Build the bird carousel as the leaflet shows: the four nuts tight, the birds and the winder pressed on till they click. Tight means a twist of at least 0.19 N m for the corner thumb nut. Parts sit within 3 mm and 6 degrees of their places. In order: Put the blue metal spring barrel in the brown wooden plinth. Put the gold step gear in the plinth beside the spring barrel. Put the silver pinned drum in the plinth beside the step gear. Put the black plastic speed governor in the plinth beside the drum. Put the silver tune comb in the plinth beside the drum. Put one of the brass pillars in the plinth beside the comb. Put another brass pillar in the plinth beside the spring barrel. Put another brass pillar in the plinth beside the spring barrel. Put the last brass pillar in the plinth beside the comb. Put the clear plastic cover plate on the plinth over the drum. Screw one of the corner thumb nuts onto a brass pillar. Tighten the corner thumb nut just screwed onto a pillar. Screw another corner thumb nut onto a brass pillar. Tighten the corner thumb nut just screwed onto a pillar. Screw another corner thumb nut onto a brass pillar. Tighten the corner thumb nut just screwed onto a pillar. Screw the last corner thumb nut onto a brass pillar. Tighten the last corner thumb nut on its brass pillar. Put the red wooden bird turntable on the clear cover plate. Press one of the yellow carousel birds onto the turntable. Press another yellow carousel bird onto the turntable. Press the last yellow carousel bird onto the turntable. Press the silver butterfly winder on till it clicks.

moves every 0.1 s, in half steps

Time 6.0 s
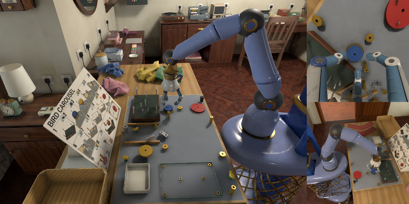C536 R514644442500600500533500406056t500460646i530517645m471517645e582542421

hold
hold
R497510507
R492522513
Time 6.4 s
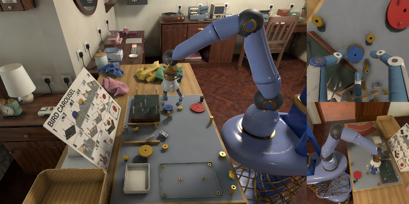C536 R513646443500600500533500406069t500458647i537521647m463521647e581542422

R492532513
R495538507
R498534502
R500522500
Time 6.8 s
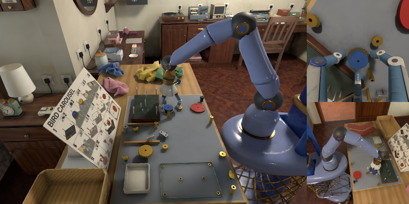C536 R512653444500600500533500406069t500458647i537521647m463521647e577545424

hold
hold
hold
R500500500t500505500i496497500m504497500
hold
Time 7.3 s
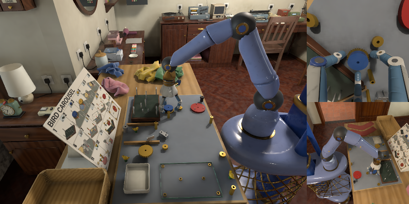C536 R512654444500600500533500406068t500458647i536521647m464521647e577545424

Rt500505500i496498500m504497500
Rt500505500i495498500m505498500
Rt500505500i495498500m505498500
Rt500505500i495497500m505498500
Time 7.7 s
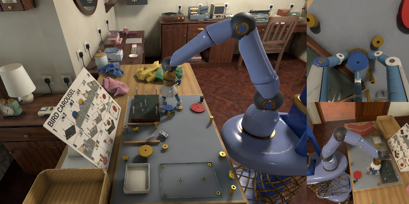C536 R512654444500600500533500406054t500465647i531518647m469518647e577545424

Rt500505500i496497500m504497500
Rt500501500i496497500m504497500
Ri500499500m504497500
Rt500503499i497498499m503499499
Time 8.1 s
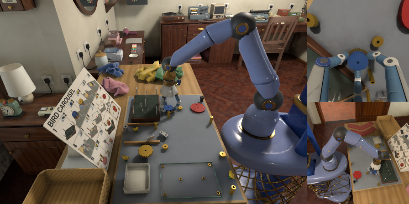C536 R512654444500600500533500406049t500467647i529516647m473515647e577545424

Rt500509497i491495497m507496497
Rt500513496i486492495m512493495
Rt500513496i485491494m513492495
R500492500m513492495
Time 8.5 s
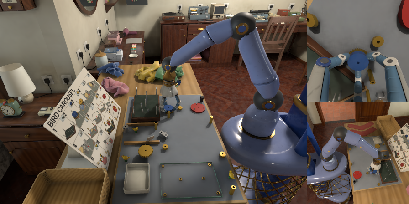C536 R512654444500600500533500406046t500469646i527516646m474515646e577545424

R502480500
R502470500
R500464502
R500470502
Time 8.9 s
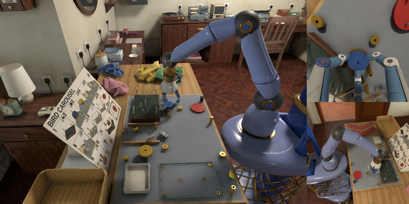C536 R513647445499600500533500406046t500469646i527516646m474515646e579544423

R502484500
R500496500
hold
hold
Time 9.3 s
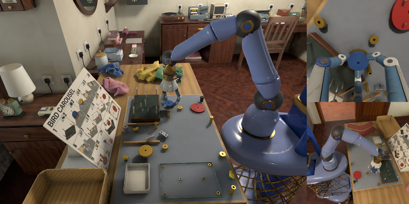C536 R513646445500600500533500406046t500469646i527516646m474515646e580543423

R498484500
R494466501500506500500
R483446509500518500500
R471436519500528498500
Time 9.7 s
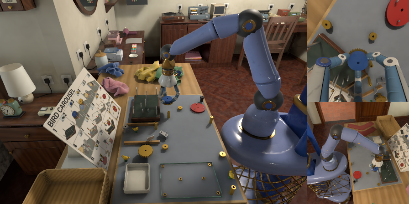C536 R510638446500600500524500403046t500469646i527516646m474515646e581543422

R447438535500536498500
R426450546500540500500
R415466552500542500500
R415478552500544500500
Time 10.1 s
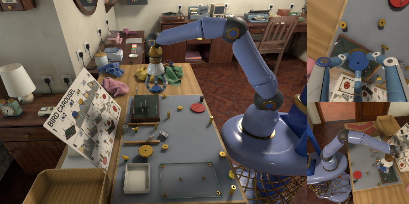C536 R494628456501600499494500400046t500469646i527516646m474515646e571549426

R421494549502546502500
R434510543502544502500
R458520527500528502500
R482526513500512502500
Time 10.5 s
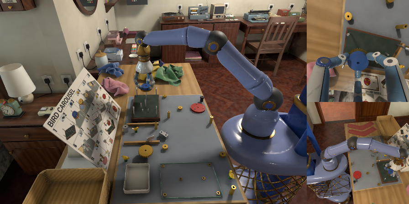C536 R482630463501600500469500405046t500469646i527516646m474515646e557563431

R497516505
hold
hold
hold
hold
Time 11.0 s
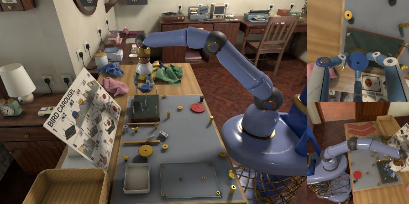C536 R482632464500600500468500405046t500469646i527516646m474515646e557563432

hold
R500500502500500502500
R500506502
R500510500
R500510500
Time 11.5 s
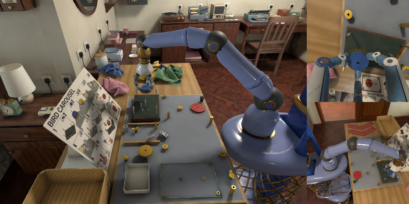C536 R482633464499600500468500405046t500469646i527516646m474515646e557563432

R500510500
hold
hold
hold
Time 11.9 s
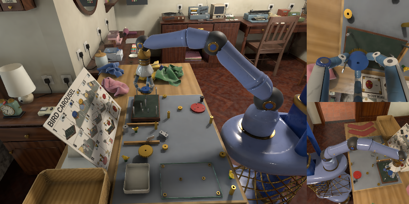C536 R482634464499600500468500405046t500469646i527516646m474515646e557563432

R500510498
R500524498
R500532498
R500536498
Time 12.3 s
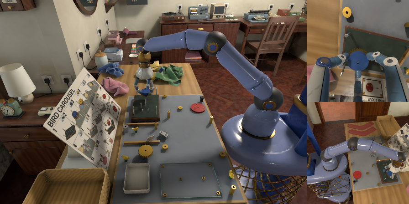C536 R482639464499600500468500405046t500469646i527516646m474515646e557564432

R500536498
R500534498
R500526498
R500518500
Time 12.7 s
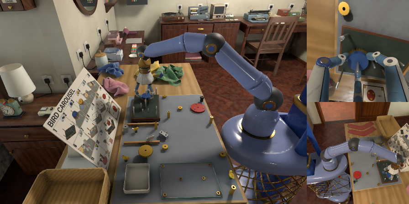C536 R482646464499600500468500405046t500469646i527516646m474515646e556565432

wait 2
R500500498
hold
Rt500509497i489494496m509493496
Rt500503499i496498499m503498499
Rt500499500i501500500m500501500
Rt500499500i501501500m499501500
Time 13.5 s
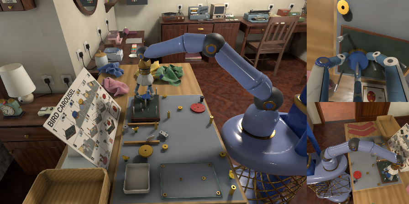C536 R482647464499600500468500405049t500467647i529516646m473515646e555565432

Rt500499500i502501500m499501500
Rt500498500i502502500m498502500
Rt500497500i503502500m497502500
Rt500497500
Rm497501500
Rm498501500
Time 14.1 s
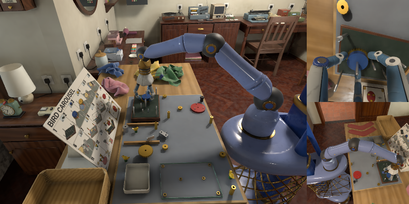C536 R482647463499600500468500405056t500463647i532518646m470518646e555565432

R500496502
R500480502
R501460496t500499500i501501500m498501500
R500438476500504500500
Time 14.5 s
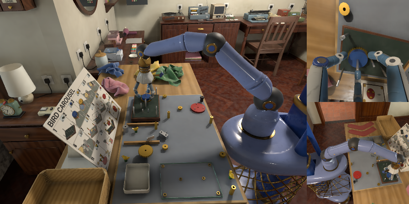C536 R482643463499600500468500405058t500463647i532518646m468518646e556564432

R500424451500508500500t500498500i502502500m498502500
R500430421500512500500i502501500
R500448399500512498500t500498500i502501500m498501500
R500466385500512498500t500498500i502501500m498501500
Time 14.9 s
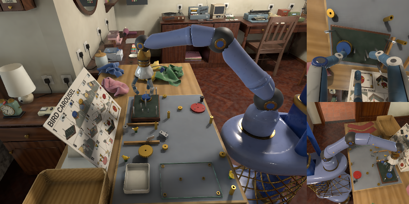C536 R482629447499600501461500408063t500461647i534520646m466520646e560557423

R499478381500510498500t500497500i502501500m498501500
R500488376498510498500i502501500m498501500
R498498377498508500500t500498500i502501500m498501500
R500502376498508500500i502501500m498501500
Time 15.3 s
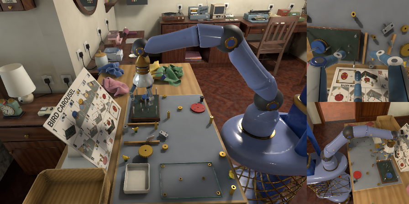C536 R482626421499600501454500411067t500458647i536521646m464521646e563553412

R502504376500510498500t500498500i502501500m498501500
R502512376500510498500i502501500m498501500
R499518379498510500500t500497500i502501500m498501500
R501528382498510500500i502501500m498501500
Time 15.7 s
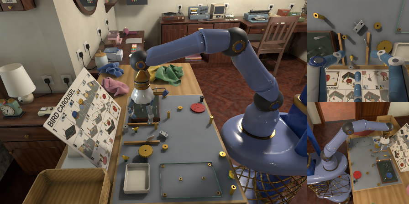C536 R482628394500600501447501415072t500456647i538522646m462522646e562553402

R504538386498510500500t500498500i502501500m498501500e491516447
R504550398498510500500t500498500i502501500m498501500
R501558419500510500500i502501500
R500552451500506500500
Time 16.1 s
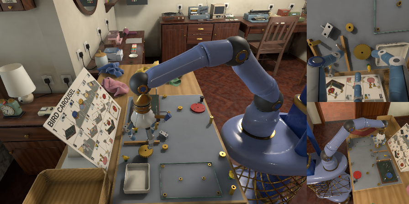C536 R483639372500600501441501419076t500454647i540523646m460523646e560558391

R500540478498502500500
R501520494
R500506500
hold
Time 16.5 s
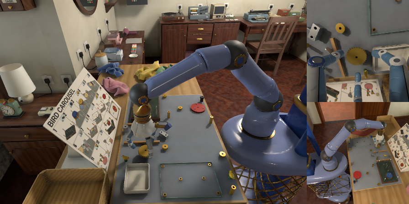C536 R483645369500600500440500420077t500453647i540523646m460523646e558559390

hold
hold
hold
R501514504
R503530506
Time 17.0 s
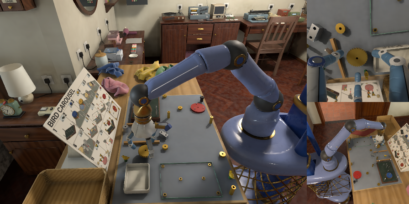C536 R483647369500600500440500420077t500453647i540523646m460523646e558560390

R503532504
R502526502
hold
R500504500
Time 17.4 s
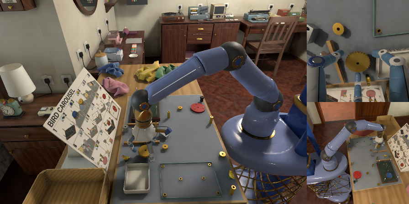C536 R483651370500600500440500420077t500453647i540523646m460523646e557561390

hold
Rt500505500i496498500m504498500
hold
Rt500505500i496498500m504498500
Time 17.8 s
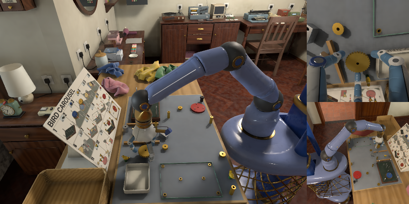C536 R483651370500600500440500420070t500457647i538522646m463522646e557561390

Rt500505500i496498500m504498500
Rt500505500i496498500m504497500
Rt500505500i496498500m504497500
Rt500505500i496498500m504497500
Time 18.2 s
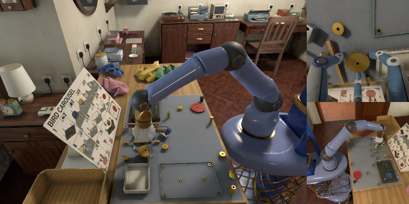C536 R483651370500600500440500420060t500463647i534520646m467519646e557561390

Rt500505500i496498500m504498500
Rt500505500i496497500m504498500
Rt500501500i496497500m500501500
Ri496497500m499500500
Rt500504499i497498499m504497499
Rt500508498i494497498m509494498
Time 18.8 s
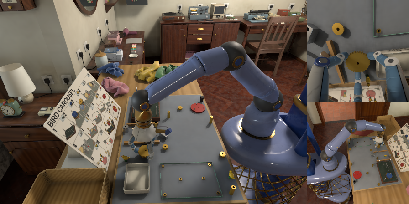C536 R483651370500600500440500420054t500466647i530517647m468518647e557561390

Rt500511497i490494497m514492496
Ri490494497m512493496
R500492500
R498478502
R498468502i489494496
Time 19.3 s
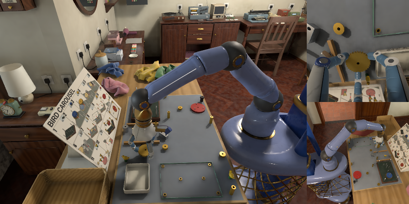C536 R483649370500600500440500420052t500467647i529517646m470518646e558560390

R498462502
R498470500
R500484500
hold
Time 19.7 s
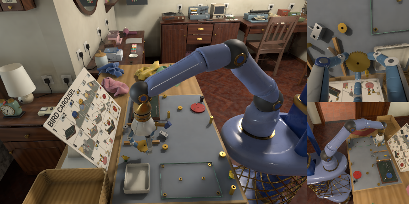C536 R483644370500600500440500420052t500467647i529517646m470518646e559559391

hold
R501482506
R501464516
R500450540500502500500
